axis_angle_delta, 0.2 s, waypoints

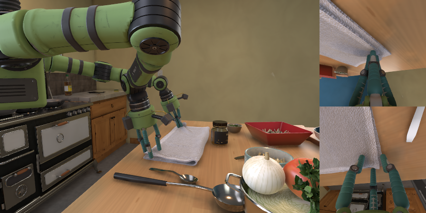R 416 -160 26, 24 -1 -97, -53 -84 -12, 43. L 699 87 23, 40 -11 -91, -40 87 -28, 4. Camera 121 -745 271, 48 86 -15, 87 -49 0

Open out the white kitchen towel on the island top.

right position: -0.3 -0.1 0.8; rotation: -0.35 0.93 0.13 0.1; gripper: 4.9
left position: 0.0 0.0 0.0; rotation: 0.80 0.57 -0.19 0.1; gripper: 0.0
